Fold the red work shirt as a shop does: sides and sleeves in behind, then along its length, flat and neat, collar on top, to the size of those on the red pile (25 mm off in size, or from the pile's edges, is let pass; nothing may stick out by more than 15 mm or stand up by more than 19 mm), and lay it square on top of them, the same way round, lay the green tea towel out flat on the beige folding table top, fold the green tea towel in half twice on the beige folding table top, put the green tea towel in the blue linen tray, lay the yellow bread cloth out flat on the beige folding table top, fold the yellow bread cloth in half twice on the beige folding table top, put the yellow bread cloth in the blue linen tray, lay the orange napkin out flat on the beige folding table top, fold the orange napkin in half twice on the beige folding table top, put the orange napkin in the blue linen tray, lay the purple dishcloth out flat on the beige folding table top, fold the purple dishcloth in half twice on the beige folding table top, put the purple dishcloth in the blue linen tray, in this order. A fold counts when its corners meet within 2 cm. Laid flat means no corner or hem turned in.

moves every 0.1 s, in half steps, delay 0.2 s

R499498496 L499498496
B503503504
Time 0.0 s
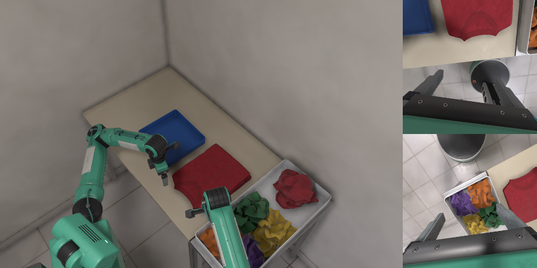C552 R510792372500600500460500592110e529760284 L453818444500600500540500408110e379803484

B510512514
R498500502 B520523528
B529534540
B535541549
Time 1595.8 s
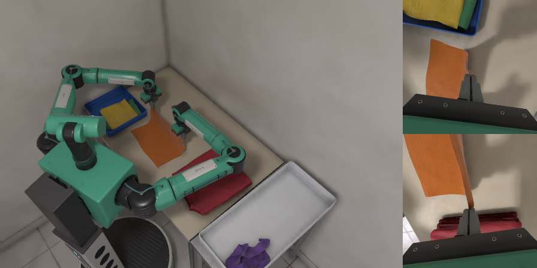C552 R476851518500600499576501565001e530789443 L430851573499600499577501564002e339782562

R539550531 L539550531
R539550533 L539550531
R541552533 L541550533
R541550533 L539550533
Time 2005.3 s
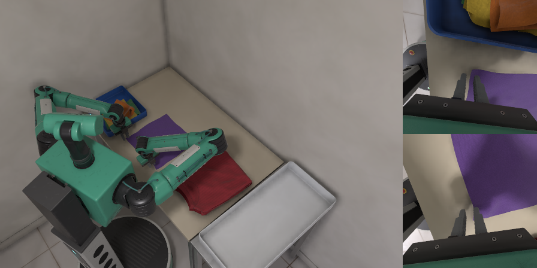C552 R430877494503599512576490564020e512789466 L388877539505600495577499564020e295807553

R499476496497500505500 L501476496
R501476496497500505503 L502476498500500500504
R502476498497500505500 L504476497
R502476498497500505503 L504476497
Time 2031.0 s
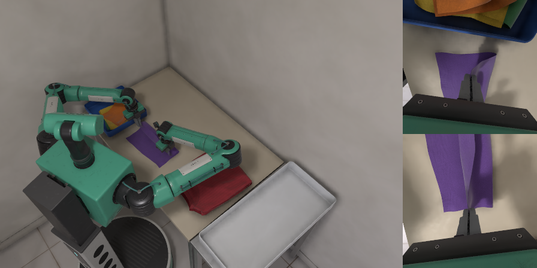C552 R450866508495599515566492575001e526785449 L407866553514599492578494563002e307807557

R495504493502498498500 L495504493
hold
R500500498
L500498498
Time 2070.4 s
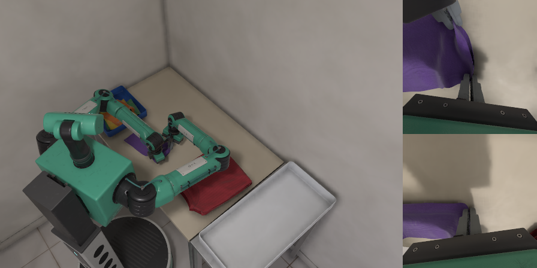C552 R453882524478596482586510450003e516809459 L437883502495599509549511414004e367815553

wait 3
R498498500
R498496500500502498500 L498496498498498500500
R494490503499504496500 L494492501498494498500
R493486505499504496500 L492486503495492497500
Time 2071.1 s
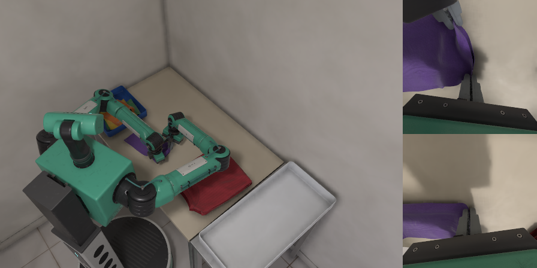C552 R453882524478596482586510450003e516809459 L437883502495599509550511414002e367814553

R491482505499504494500 L490484503494490497500
R491480505497504494500 L488482504494488497500
R491478505497504492500 L489480506494488497500
R491480505497504492500 L491480505493488495500
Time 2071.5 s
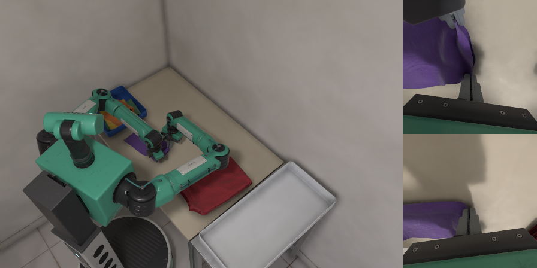C552 R451879525481597482585507447003e515807462 L435880503496600506555507417002e363814555

R493482505497504494500 L493482505495490497500
R495484505497504496500 L492486503495492497500
R494488503499504496500 L494490503496494499500
R494492501 L496494501498494498500
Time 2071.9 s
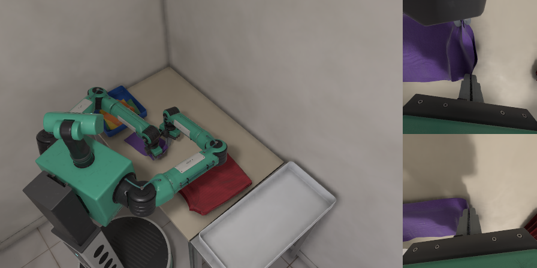C552 R450876527485597481583502445003e513805464 L434877504498600502561502421002e359813556

hold
L500498498
hold
hold
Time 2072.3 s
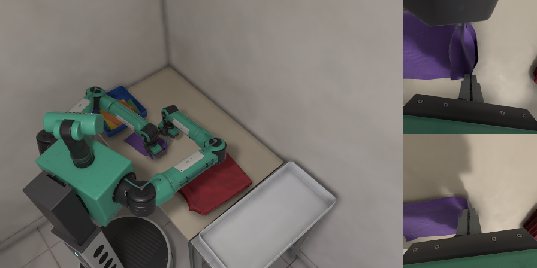C552 R449874527486597480583500443003e512804465 L433875505500600500564500423002e357813557

R498496498 L498496500
R498492500 L496492501500498500500
R494486503498502500500 L492484503500494500500
R493480505498504500500 L491478505500490500500
R489476508498504500500 L487474508500488500500
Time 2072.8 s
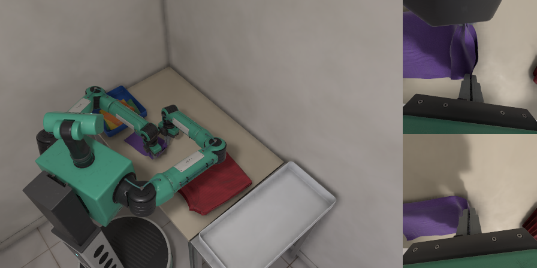C552 R449874527486597480582500443003e512803465 L433874505500600500565500424002e357813557

R487474510498504500500 L485474510500486500500
R485472510498504500500 L483474510500488500500
R485472510500504500500 L483474510500492500500
R485472510500504500500 L483472510500492500500
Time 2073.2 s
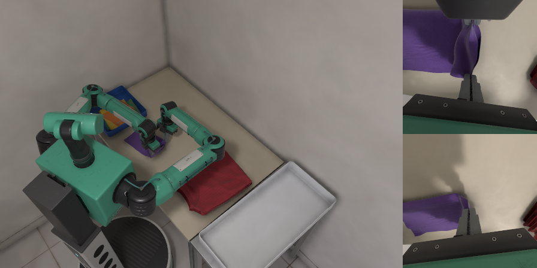C552 R446868530485597479580500441003e510801468 L430868508500600500572500430002e353810559

R484474512500504500500 L483472510500492500500
R482474513 L482474513500492500500
R482474513500502500500 L480476513500494500500
R482476513 L480478513500496500500
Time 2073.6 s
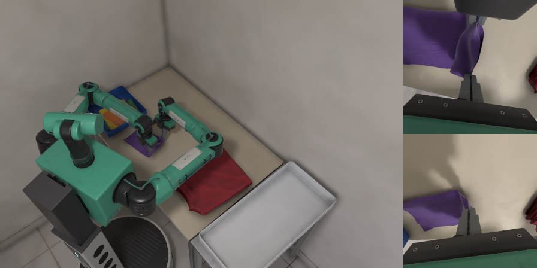C552 R444864532484597479579500439003e508799470 L427864510500600500575500434002e349807560

R480478515 L480478513500496500500
R478480515 L480480513500496502500
R478480515 L478482515500496502500
R478482515 L476484515500496500500
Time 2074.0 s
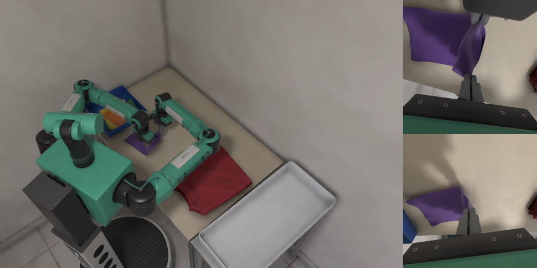C552 R439859536484597479579500438003e505797473 L423859514500600500577500437002e344805561

R478484517 L476484517
R478488515 L478488515
R482490513 L482490513
R487492508 L487494508
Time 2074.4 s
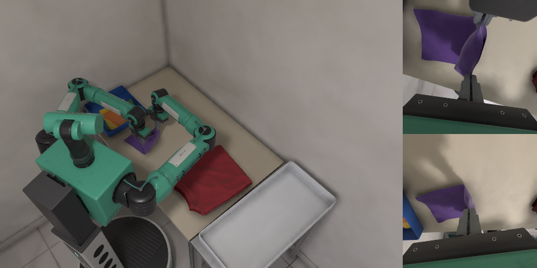C552 R435856539484597479579499438003e501795477 L418856517500600500579500438002e337802562

R493494505 L492496503
hold
L500498498
hold
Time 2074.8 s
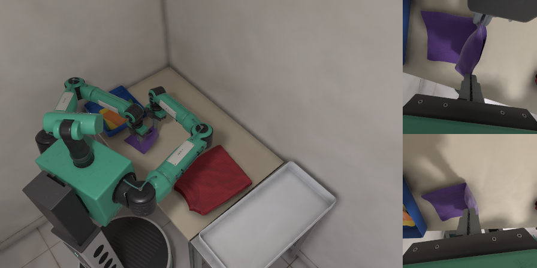C552 R432855541484597479579500438003e498795479 L415855519500600500579500438002e333802562

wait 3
R501498496 L501498496
hold
hold
R502498498
hold
hold
